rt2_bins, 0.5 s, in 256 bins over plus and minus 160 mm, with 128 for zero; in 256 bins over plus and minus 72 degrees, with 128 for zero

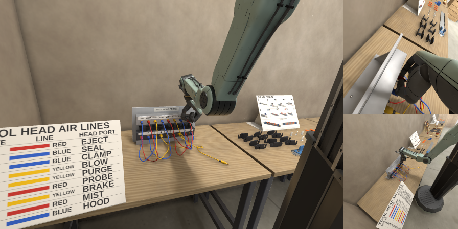R 405 -466 141, 35 12 -93, -71 -61 -35, 1, tips 21 41 128, 24 69 131, 8 54 76, -13 51 67. Base. Camera 103 386 491, 41 -85 -32, -89 -45 6

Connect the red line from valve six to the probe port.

0 127 128 129 128 128 128 232 128 121 129 127 135 127 128 127 133 128 127 132 128 128 128
